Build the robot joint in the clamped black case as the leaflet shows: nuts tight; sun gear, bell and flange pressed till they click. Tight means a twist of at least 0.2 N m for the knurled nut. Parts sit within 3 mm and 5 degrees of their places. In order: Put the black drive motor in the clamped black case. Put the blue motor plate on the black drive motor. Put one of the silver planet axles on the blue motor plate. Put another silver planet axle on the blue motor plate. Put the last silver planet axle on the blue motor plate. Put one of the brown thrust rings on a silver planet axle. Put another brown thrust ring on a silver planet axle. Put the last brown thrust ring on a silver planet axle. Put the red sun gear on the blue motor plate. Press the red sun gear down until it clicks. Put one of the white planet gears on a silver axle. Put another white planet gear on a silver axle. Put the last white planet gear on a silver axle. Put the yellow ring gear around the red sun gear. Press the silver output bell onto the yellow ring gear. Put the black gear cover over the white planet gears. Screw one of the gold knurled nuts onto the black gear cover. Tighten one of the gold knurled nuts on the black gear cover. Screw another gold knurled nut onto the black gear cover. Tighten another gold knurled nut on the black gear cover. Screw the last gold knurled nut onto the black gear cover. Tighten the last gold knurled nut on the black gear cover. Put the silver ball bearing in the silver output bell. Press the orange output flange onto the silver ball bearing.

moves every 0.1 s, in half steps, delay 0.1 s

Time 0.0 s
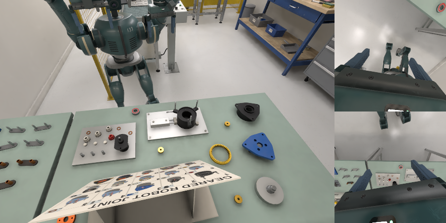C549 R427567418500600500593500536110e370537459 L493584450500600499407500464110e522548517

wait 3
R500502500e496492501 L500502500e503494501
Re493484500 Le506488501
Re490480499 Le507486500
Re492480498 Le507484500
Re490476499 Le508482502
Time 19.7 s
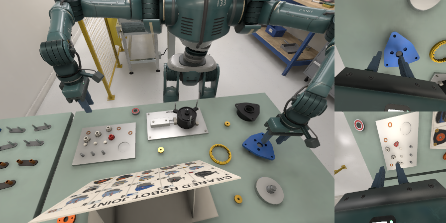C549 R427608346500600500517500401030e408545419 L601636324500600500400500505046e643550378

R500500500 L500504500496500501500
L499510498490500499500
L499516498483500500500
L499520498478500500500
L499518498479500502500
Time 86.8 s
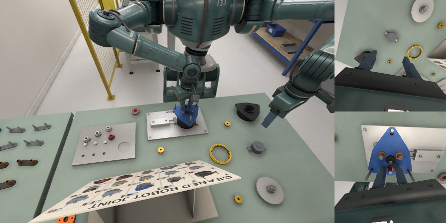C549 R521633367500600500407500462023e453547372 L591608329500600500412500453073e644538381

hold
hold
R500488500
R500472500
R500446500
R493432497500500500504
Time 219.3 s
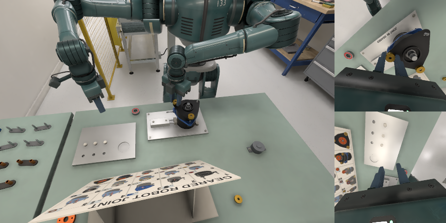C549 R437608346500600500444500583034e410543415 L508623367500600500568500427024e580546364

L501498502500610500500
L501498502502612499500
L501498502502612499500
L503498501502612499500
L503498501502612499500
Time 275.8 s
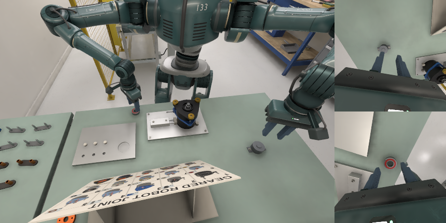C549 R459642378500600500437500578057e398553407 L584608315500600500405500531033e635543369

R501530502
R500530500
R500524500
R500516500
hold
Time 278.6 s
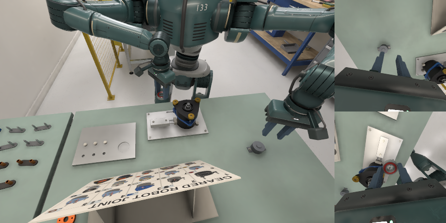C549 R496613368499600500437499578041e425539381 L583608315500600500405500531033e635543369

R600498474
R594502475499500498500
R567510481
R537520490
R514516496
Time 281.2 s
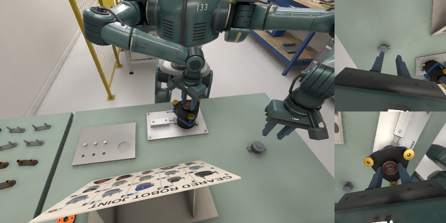C549 R522623361500600500437500578042e451545370 L584608315500600500405500531033e635543369

hold
hold
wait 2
R500490500
R500480500
R500466500
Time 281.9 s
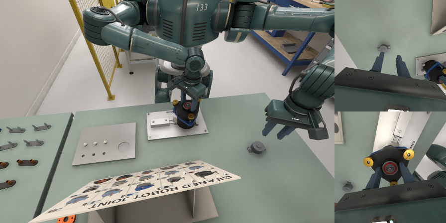C549 R522622361500600500437500578050e451545370 L584608314500600500405500531033e635543369

R500454500
R498444501
R498440501
R500462500
R500488500
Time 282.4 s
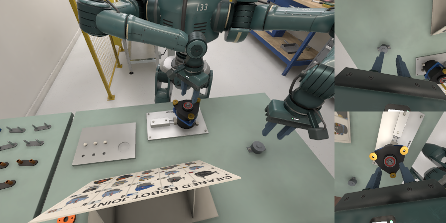C549 R522609361500600500437500578050e449538371 L584608315500600500405500531033e635543369

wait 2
R500500500
hold
B500497506
B500492515
B500487526
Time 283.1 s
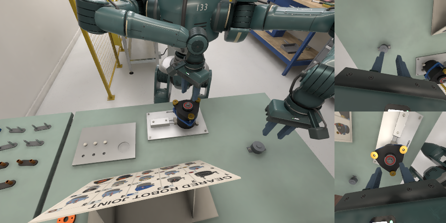C549 R522608361500600500436500577050e449538371 L584608315500600500405500530033e635543369

B501482537
B501477547
B501472554
B502469561
B503466566
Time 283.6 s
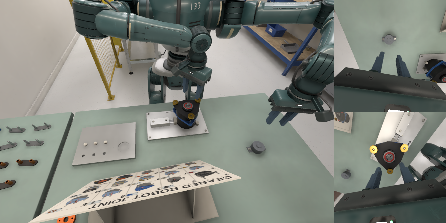C549 R524608364500600500424500565050e450538363 L593608329500600500401500514033e634543388

B503464570
B502464572
B502464573
B503465570
B503466567
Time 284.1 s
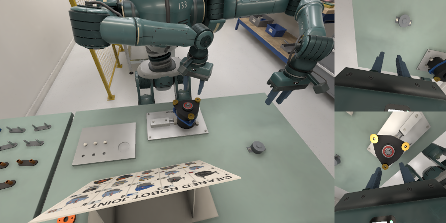C549 R526608369500600500410500543050e455538348 L602608353500600500401500487033e626543420

B502469562
B501471557
B501475549
B501481539
B501486530
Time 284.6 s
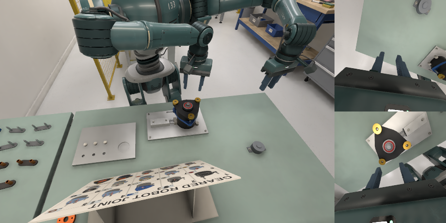C549 R526608372500600500403500523050e462538337 L604608373500600500406500466033e612543445

B500491519
hold
hold
hold
hold
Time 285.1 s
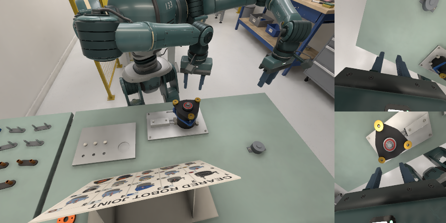C549 R527608373500600500402500518050e465538334 L604608377500600500407500462033e608543452

hold
R479502490502500499518
R456504477
R430506460504500499500
R412508451504500499500
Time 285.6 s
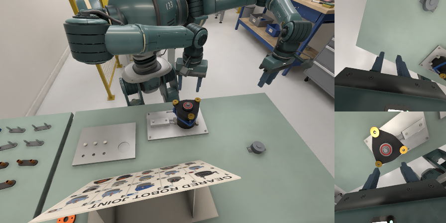C549 R520608370501600501402501518066e459538331 L604608377500600500407500462033e608543452

R401510446506498501500
R401510446506498501500
R401508446507500500500
R402508448506500498500
R402510448504500499500
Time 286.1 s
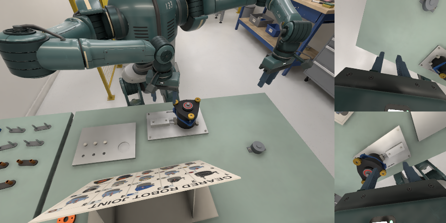C549 R494611356502600507402501518068e428541325 L604608377500600500407500462033e608543452

R402510448506500501500e379514524
R401508446506498501500e384514535
R403508445506498501500
R404510447506500501500
R405510445
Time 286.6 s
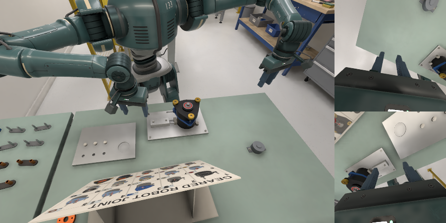C549 R468613341503599512401501517068e395546332 L604608377500600500407500462033e608543452

R409514440503504501500
R412518434501506502500
R419524427498510501500
R425528420496512501500
R426528419494514502500
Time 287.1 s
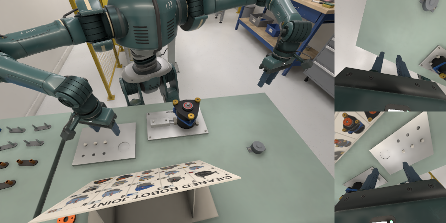C549 R444618324504599513403501523068e375553346 L604608377500600500407500462033e608543452

R425528418495514503500
R426528419495514503500
R428528418494514502500
R428528418494514502500e502498499 Le500502500
R426528419494514502500
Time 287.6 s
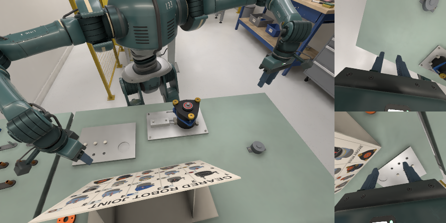C549 R424626302504600509406500535068e371556350 L604608377500600500407500462033e608543452

R428528418494514502500
R434530419495512503500
R456530416495510503500
R487528417494508502500
R526530417492502503500
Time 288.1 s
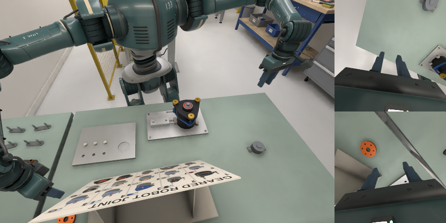C549 R407634280502600505411500545068e376556344 L604608377500600500407500462033e608543452

R551532422493498504500
R552534441495498503500e579514449
R536534464496498501500
R519520482
hold
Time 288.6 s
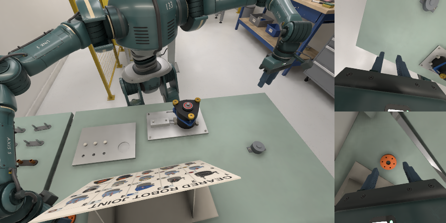C549 R416643264500600500410500544068e394560331 L604608377500600500407500462033e608543452

hold
hold
hold
hold
R502516499
R501530497
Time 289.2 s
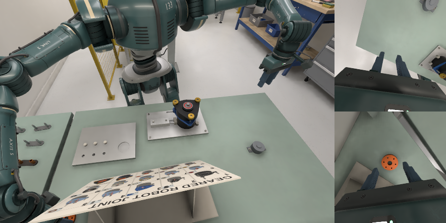C549 R417643264500600500410501544068e395561331 L604608377500600500407500462033e608543452

R501538497
R502536499
R500528500
R500518500
R502510499
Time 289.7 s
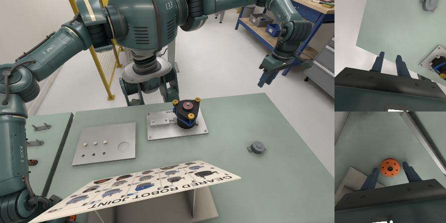C549 R417652264500600500410500545068e399565330 L604608377500600500407500462033e608543452

hold
R500500500
R498500501500502500475
hold
hold
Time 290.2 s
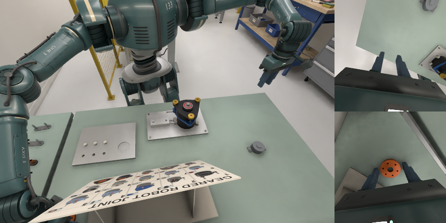C549 R417653264500600500411500545056e399566330 L604608377500600500407500462033e608543452

hold
hold
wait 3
R500484500
R496466505
R478454529500502500500
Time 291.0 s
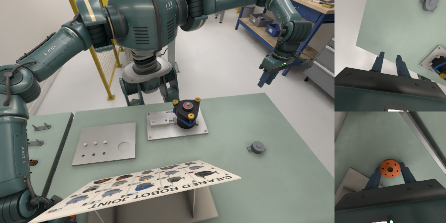C549 R417652264500600500411500545052e399565330 L604608377500600500407500462033e608543452

R461452553500504500500
R452450568500506500500
R460450577502506499500
R492454578503504501500
R525454577
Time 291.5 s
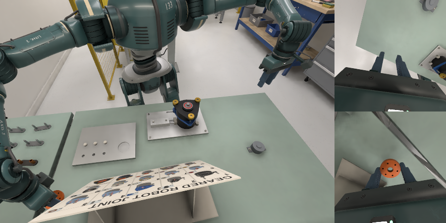C549 R408637280500600499413501549052e375556345 L604608377500600500407500462033e608543452

R551454576
R566454576500498500500
R572456575
R574456573502498499500
R574454573
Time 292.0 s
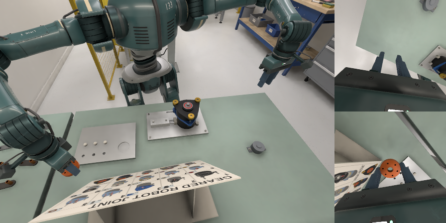C549 R421626298500600499412500548052e370556351 L604608377500600500407500462033e608543452

R574456573502498499500e509488492
R578462573e518482481
R582468568503498501500e531478467
R588480563
R595490559
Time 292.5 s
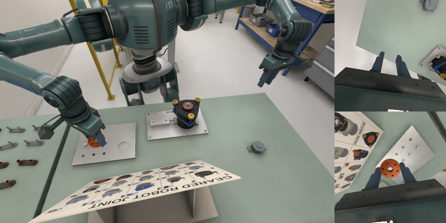C549 R441615317500600500412500547052e373552348 L604608378500600500407500462033e608543452

R599498554
R601500553
R601500553499500498500e594478446
R599500554e603478452
R601500553e609482458
